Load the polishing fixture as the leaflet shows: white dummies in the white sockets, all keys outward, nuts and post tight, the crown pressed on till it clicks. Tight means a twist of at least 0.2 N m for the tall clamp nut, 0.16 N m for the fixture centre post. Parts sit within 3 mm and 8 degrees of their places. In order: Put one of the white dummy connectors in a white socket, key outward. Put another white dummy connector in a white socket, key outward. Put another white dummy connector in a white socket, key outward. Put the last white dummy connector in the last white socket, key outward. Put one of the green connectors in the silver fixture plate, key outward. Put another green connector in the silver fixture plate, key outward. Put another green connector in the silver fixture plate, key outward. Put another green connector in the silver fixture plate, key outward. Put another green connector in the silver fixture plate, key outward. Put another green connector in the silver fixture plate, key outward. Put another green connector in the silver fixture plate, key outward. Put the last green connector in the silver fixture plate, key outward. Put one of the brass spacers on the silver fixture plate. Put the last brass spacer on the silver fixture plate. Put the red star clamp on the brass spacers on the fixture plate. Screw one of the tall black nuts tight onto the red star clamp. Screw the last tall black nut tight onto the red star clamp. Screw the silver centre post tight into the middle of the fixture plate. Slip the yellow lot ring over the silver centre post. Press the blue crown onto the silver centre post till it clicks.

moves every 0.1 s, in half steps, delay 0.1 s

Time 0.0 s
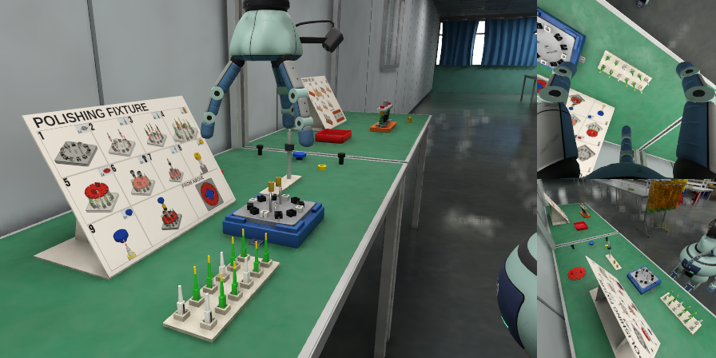C516 R499525385500600500459500409142t500418647i571541647m429541647e579428383

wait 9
R500502500
R498512500500504500500
R495526497500510500500
R491546496500518500500
R488562498500524500500
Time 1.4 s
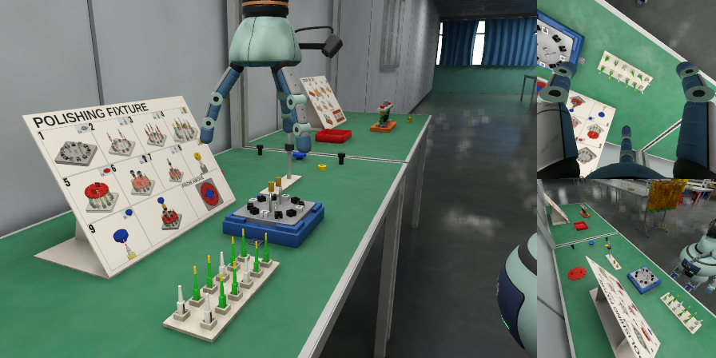C516 R498529385500600500454500411142t500418647i571541647m429541647e575429383

R486572497500528500500
R487578495500532500500
R487584493500534500500
R487584493500532502500
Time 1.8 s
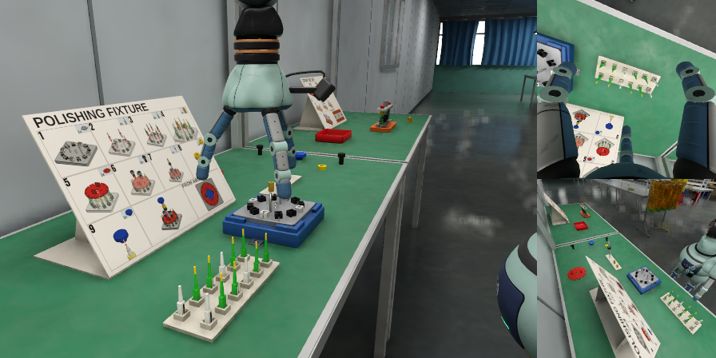C516 R495545384500600500435500424142t500418647i571541647m429541647e565434383

R487578493500530502500
R489566496500526500500
R493550496500520500500
R494534499500512502500
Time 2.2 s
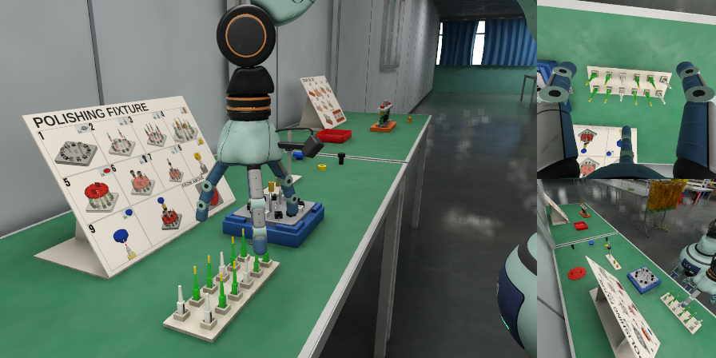C516 R493561382501600500420500439142t500418647i571541647m429541647e555440383

R498518500500506502500
hold
hold
hold
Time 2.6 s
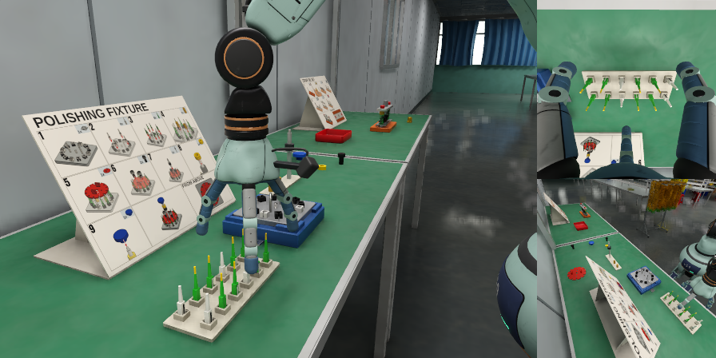C516 R492565382500600500418499443142t500418647i571541647m429541647e554441383

hold
R493500507t500512500i490494500m510494500
R486500511
R483502513t500511500i491495500m509495500
R481502515502502500500t500507499i491495499m509495499
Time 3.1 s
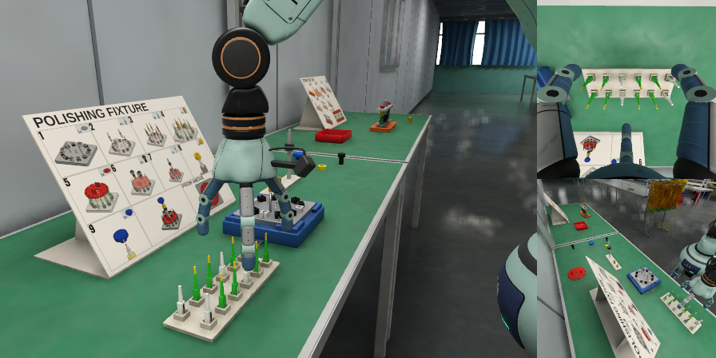C516 R490565384500600499418500443126t500429647i562535647m438535647e553443384

R483502515t500506500i491495500m509495500
R483502515t500505500i491495500m509495500
R483502515t500506500i490494500m510494500
R481502515t500507500i490494500m510494500
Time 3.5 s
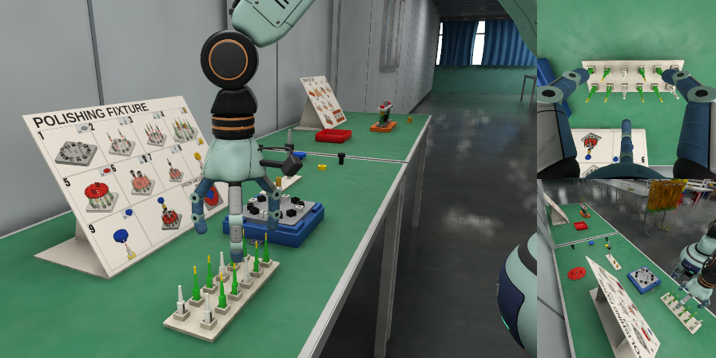C516 R486565387500600500417500444107t500436647i552530647m448530647e550445385

R481502515500502500500t500508500i490494500m510494500
R483506515t500508500i490494500m510494500
R486524511t500508500i490494500m510494500
R488538508t500508500i489494500m511494500
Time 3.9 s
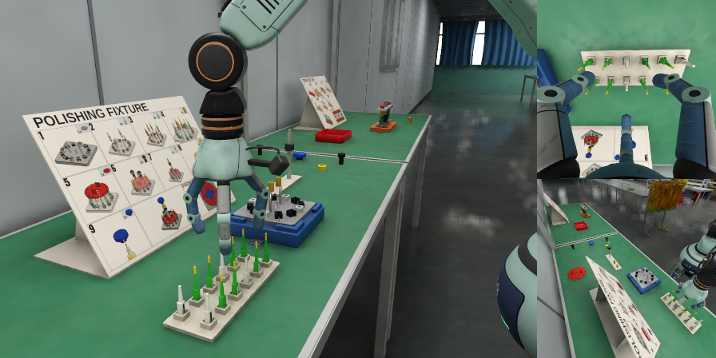C516 R482567390500600500417500444082t500446647i540523647m460523647e547448386

R495542503t500508500i489494500m511494500
R498536502t500511500i489494500m511494500
R500520500t500512500i489494500m511494500
R500506500t500512500i489494500m511494500
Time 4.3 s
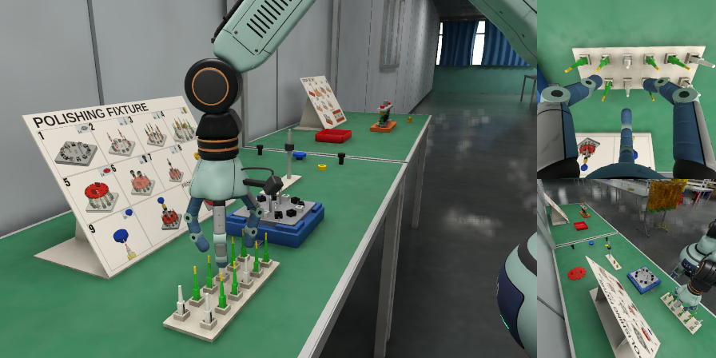C516 R481575391500600500417500444055t500457647i528516647m472516647e543452387

Rt500512500i489493500m511493500
Rt500513500i495497500m505497500
Rt500513500i495497500m506497500
Rt500513499i497498499m503498499
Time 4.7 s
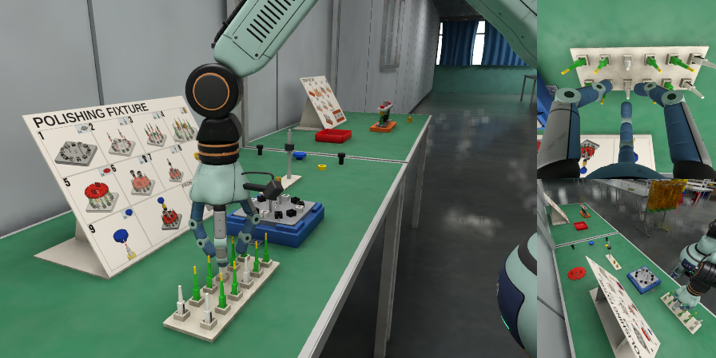C516 R481575391500600500417500444029t500473647i517510647m483510647e543452387

Rt500504498i492495497m508495497
Rt500512494i481489489m519489489
R500502498t500503499i496498498m504498498
R500508498t500509497i492495495m508495495
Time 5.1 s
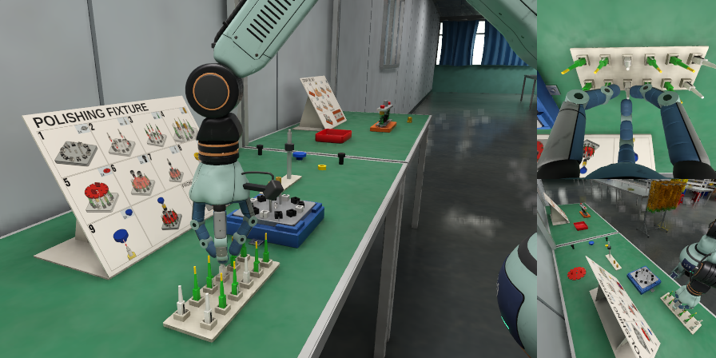C516 R481575391500600500417500444003t500485643i506503642m494503642e543452387

R498514498t500506498i495498497m505498497
R498514498t500500501i501501501m499501501
R500512500t500497502i505504503m495503503
hold
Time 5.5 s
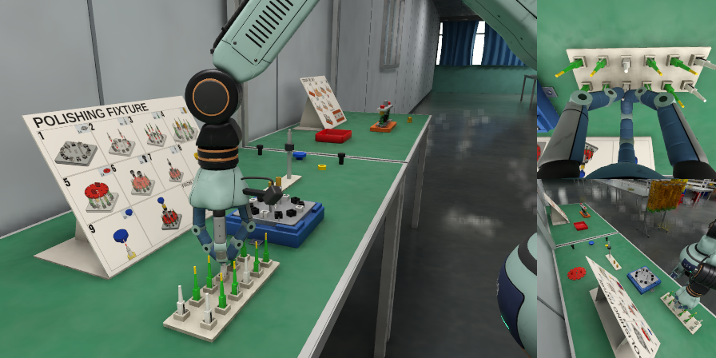C516 R481578390500600500417500444002t500487644i506503642m494504642e542453387

Rt500499501i503502502m498501502
hold
Rt500502501i501500502m500500502
Rt500503501i500500502m501499502
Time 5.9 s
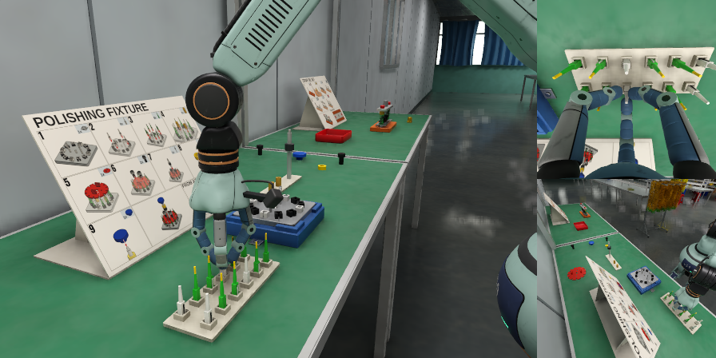C516 R481578391500600500417500444009t500485645i510506644m491505645e542453387

Rt500503501i499499502
Rt500504501i497498501m503498501
Rt500505500i496498500m504497500
Rt500505500i495497500m505497500
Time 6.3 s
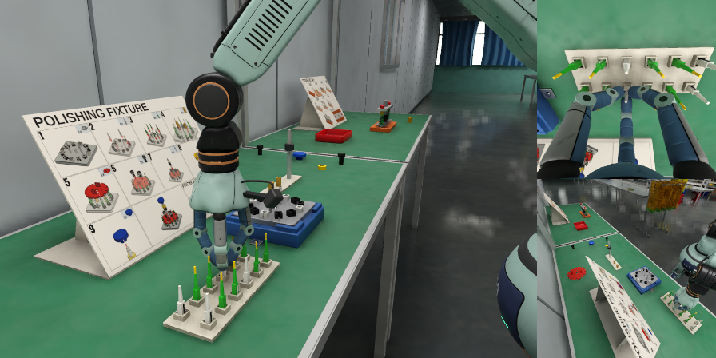C516 R481578391500600500417500444005t500489647i509505647m492505647e542453387

Rt500502499i497498498m503498498
Rt500503497i495497496m505497496
Rt500503497i495497496
Ri496497497
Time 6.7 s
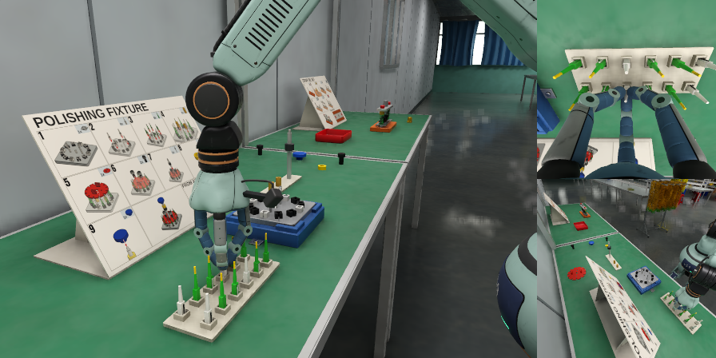C516 R481578391500600500417500444002t500490647i508505647m493504647e542453387

Rm504498498
hold
R500498500
R500484500
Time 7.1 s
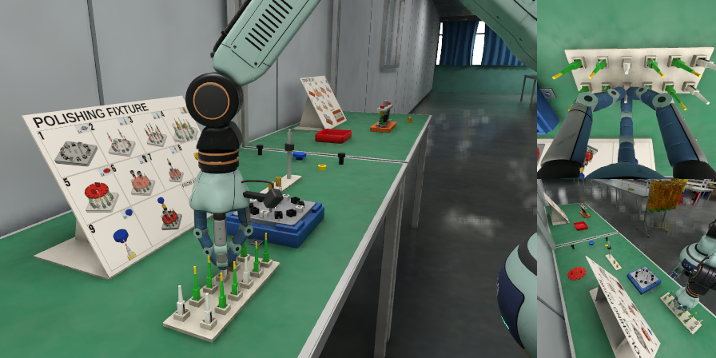C516 R481578391500600500417500444002t500490646i508504646m493504647e542453387

R500466502
R501444506
R505432517
R509440549
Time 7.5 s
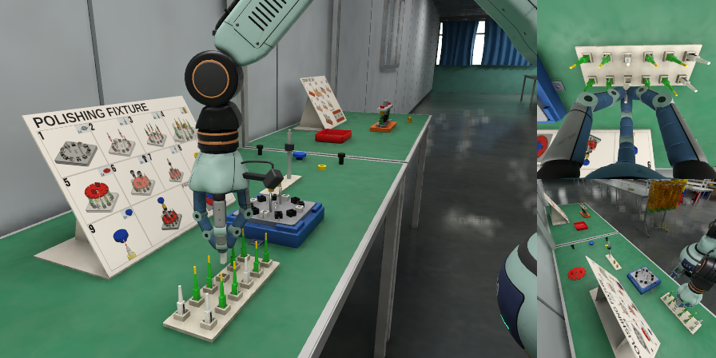C516 R482567392499600500417500444002t500490646i508504646m493504647e547448387

R513458580
R515472597
R517478599
R517480601
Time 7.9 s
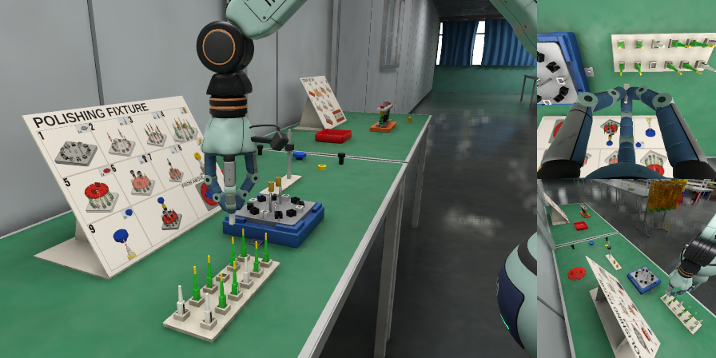C516 R485560412500600500417500444002t500490646i508504646m493504647e552445394

R515478601
R515480599
R517482597
R517482597
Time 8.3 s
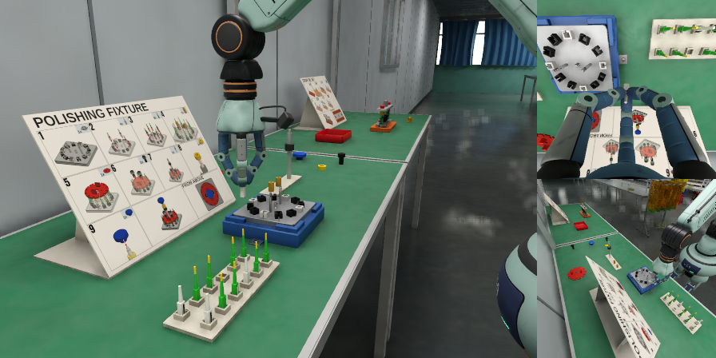C516 R488555434500600500417500444002t500490646i508504646m493504647e555446403

R515482599
R516494593
R515510580
R507526548
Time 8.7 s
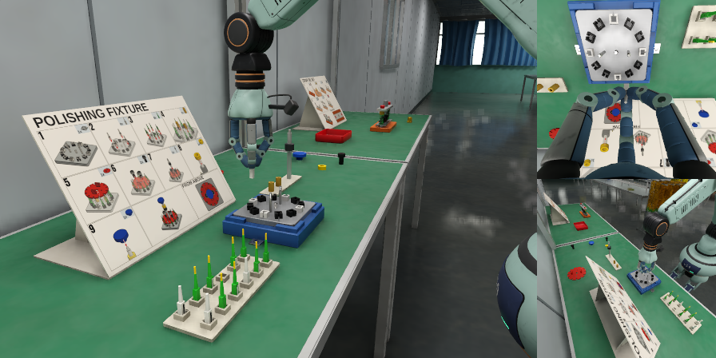C516 R492554454500600500417500444002t500490646i508504646m493504647e555450411

R501532515
R500522500
R500508498
hold
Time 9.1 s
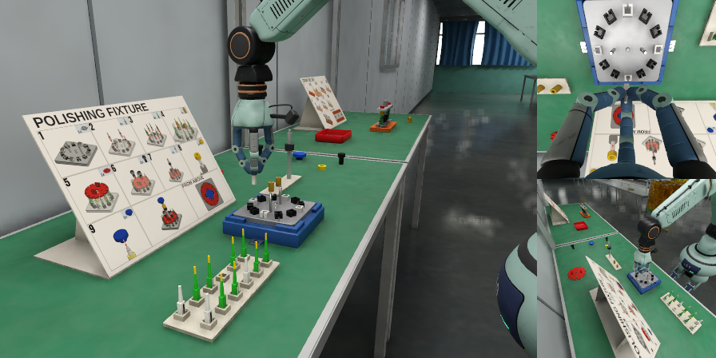C516 R492558456500600500417500444002t500490646i508504646m493504647e553452413

hold
hold
R496514497500502498500
R495528497501506496500
R493534496503506496500
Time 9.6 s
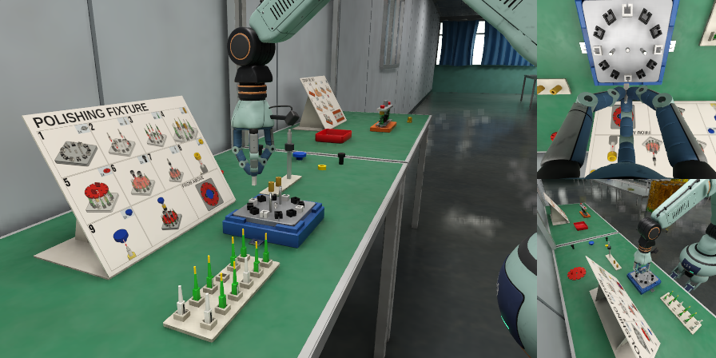C516 R492561456501600500416501445002t500490646i508504646m493504647e552454414

R495530497502504498500
R498524498500502498500
R500516500
R500512502
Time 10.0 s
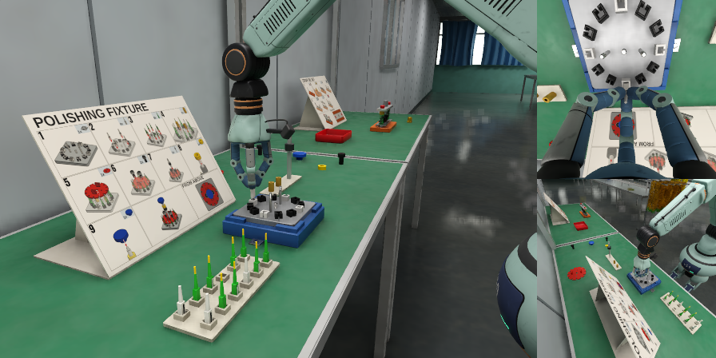C516 R491567455503600501415503448002t500490646i508504646m493504647e549457414

R500512502
R500512500
R500512498
hold
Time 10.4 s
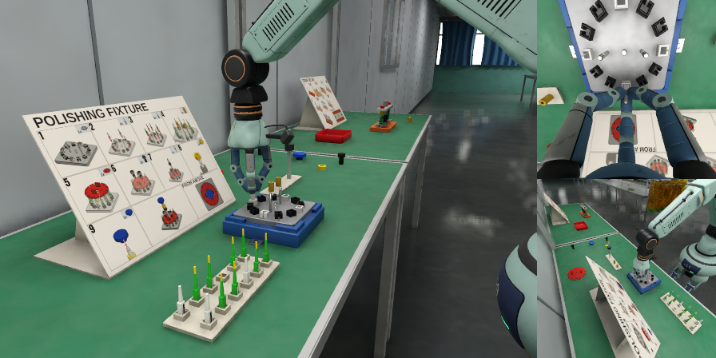C516 R491569455503600501415503448002t500490646i508504646m493504647e548458415

R500502500t500503499m504497497
hold
hold
Rt500502499i497498498m503498498
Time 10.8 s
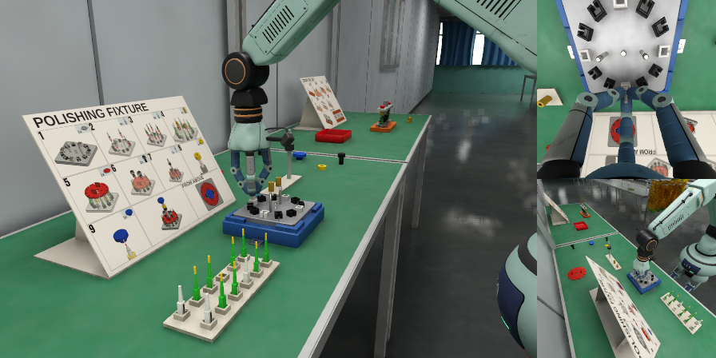C516 R491570455503600501415503448002t500490646i508504646m493504646e548458415

R500498500t500501500i499499500m501499500
Rt500499500i501501500m499501500
R500496500t500497500i503502500m497502500
R500482500t500495500i504503500m496503500
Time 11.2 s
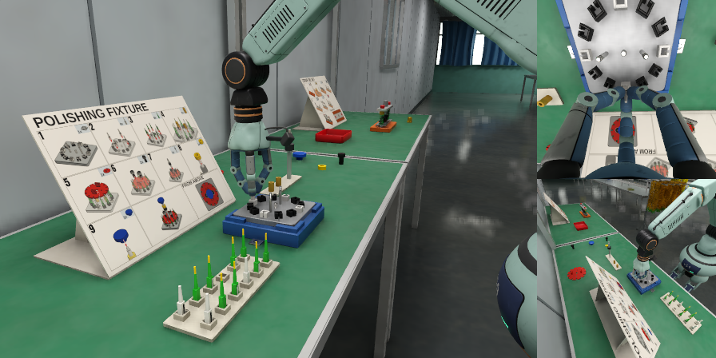C516 R491570455503600501415503448004t500489647i509505647m492504647e549458415

R500466498500502500500t500494500i505503500m494504500
R498458487500510500500t500497500m495503500
R495458473500520500500
R489474461502530500500
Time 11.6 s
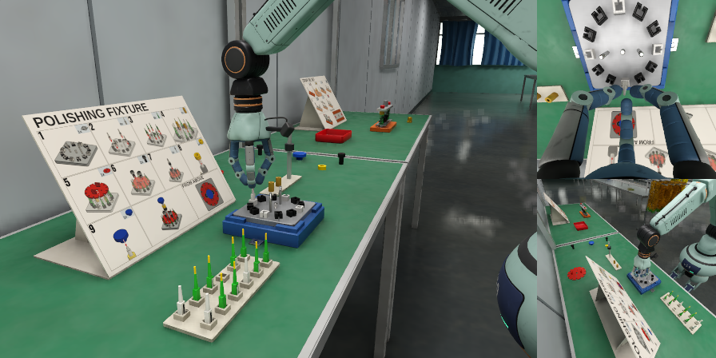C516 R491562453503600501412503452016t500483647i513508646m487508646e551453412

R487494453500534500500
R487504453500536500500
R487506453500538502500
R487506451500538502500
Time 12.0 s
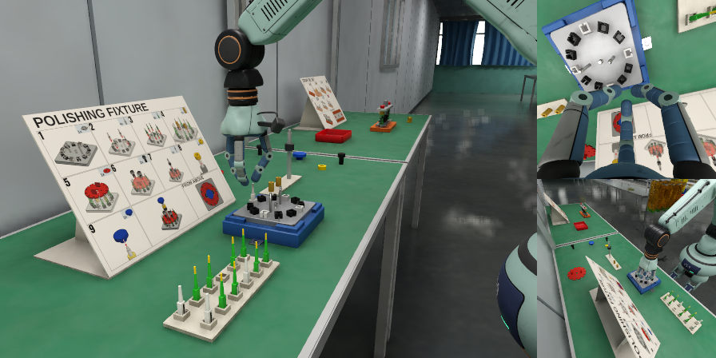C516 R488561443503600501403503477017t500483647i514508647m486508646e551451407

R487504451500536500500
R487502451500536500500
R487502453500536502500
R487504451502536502500
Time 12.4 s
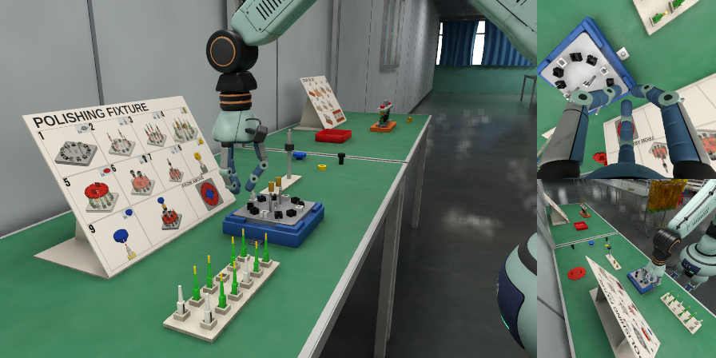C516 R485561432502600501400502505017t500483647i514508647m486508646e550450403

R489504451500538500500
R489506451500538500500
R487506451500536502500
R489504453500536502500
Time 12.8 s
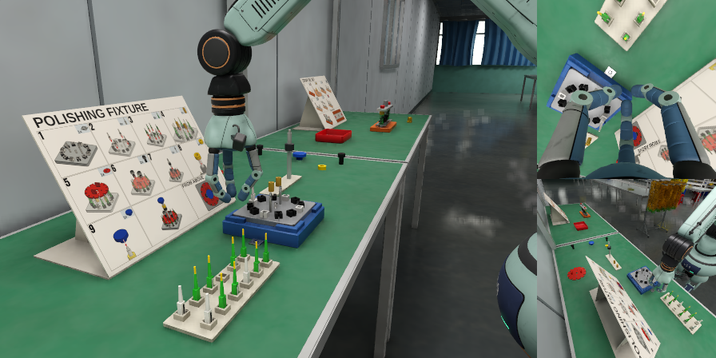C516 R482563421502600501406501533017t500483647i514508647m486508646e548450398

R491504453500536500500
R491504451500536500500
R491506453500538502500
R489506451500538502500
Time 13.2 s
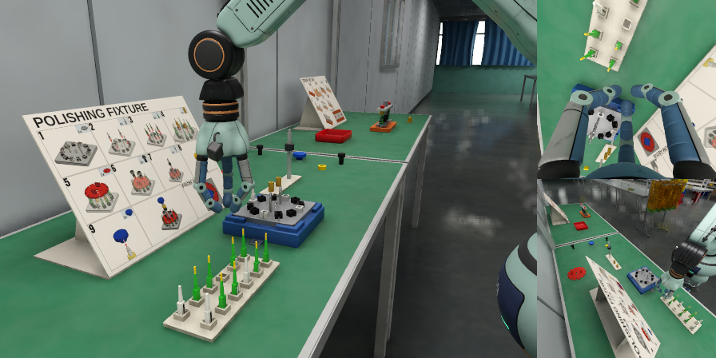C516 R480563411502600501418501558017t500483647i514508647m486508646e547449394

R487504451500536500500
R487504451500536500500
R487504451500536502500
R487504451500536502500
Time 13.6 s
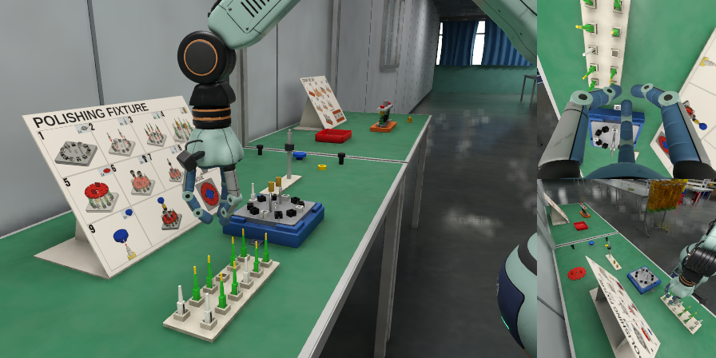C516 R477565400501600501438500578017t500483647i514508647m486508646e546450389

R487504453500538500500
R487504453500538500500
R487504451500536502500
R488504449500536502500
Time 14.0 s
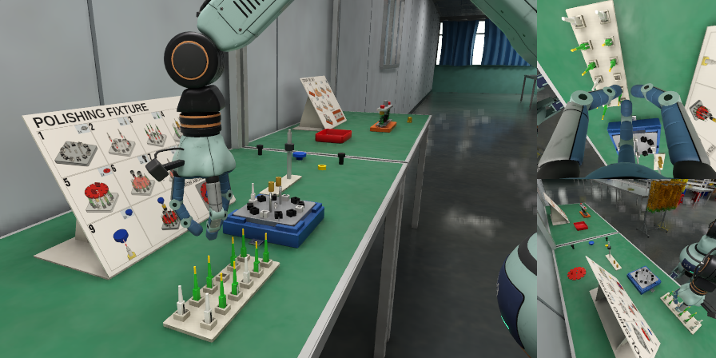C516 R475565389501600501462499593017t500483647i514508647m486508646e544451385

R488504449498536502500
R489504451498536502500
R489504451500536500500
R489506451500538500500
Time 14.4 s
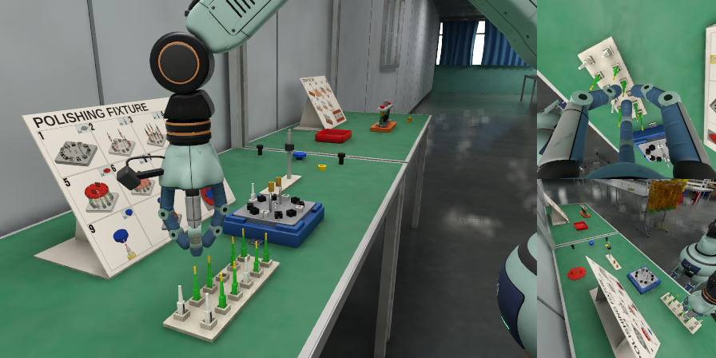C516 R472566378500600500489500599017t500483647i514508647m486508646e542453380

R489508453500538500500
R489516455500534502500
R490526459500528502500
R493534476500518500500
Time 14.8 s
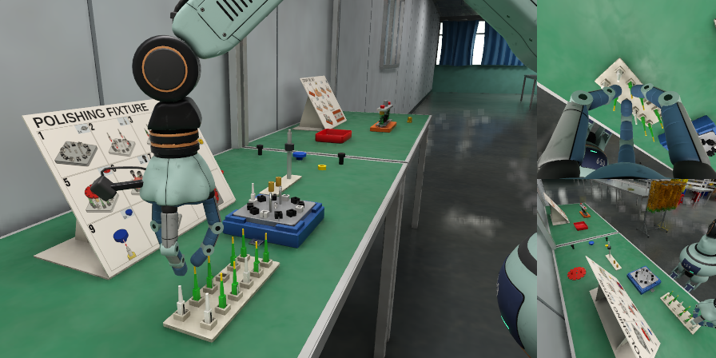C516 R469569368500600501516499599017t500483647i514508647m486508646e539456375

R498536491
R498522498
hold
hold
